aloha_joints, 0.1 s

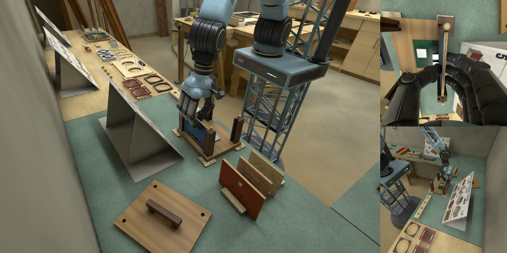R joints -17 27 5 117 -9 31 27, 615 203 127, 9 0 -100, 100 3 9, 1, tips 0 -13 175, 30 10 178, 0 11 178, -30 11 178. Torso joints 546. Base. Camera 949 692 554, -42 -67 -62, -85 52 2
[-0.289, 0.470, 0.093, 2.050, -0.150, 0.548, 0.467, 0.00, 0.000, -0.013, 0.175, 0.030, 0.010, 0.178, 0.000, 0.011, 0.178, -0.030, 0.011, 0.178, 0.546, 0.000, 0.000, 0.000]

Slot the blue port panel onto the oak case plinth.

[-0.290, 0.472, 0.093, 2.049, -0.150, 0.546, 0.468, 0.00, 0.000, -0.014, 0.175, 0.030, 0.011, 0.178, 0.000, 0.012, 0.178, -0.030, 0.012, 0.178, 0.545, 0.000, 0.000, 0.000]
